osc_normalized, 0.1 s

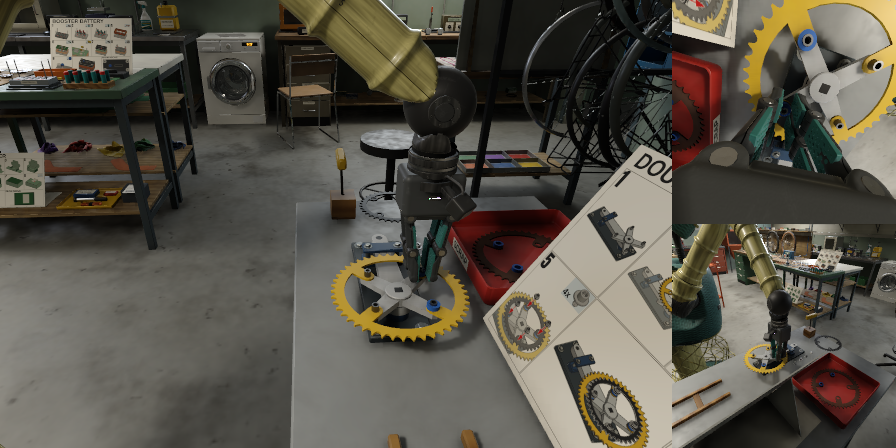R 590 -537 955, 0 0 -100, -59 81 0, 14. Base. Camera 75 -714 1312, 74 47 -48, 53 -85 0

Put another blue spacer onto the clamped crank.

[0.000, 0.000, 0.000, 0.000, 0.000, 0.000, 0.52, 0.000, 0.000, 0.000]
